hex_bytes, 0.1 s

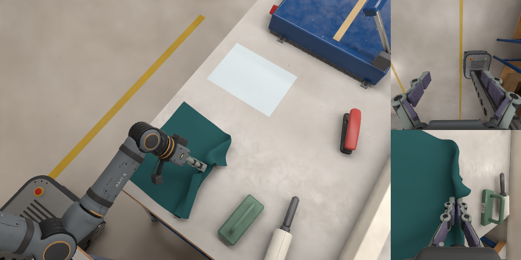R 26 928 301, 63 77 -8, 63 -56 -54, 3. L -778 756 713, 0 100 0, 81 0 -59, 106. Camera 975, 1 91 41, 100 -1 0

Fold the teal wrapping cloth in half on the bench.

8107AD7CD7A48017DCF24800800800800800800000
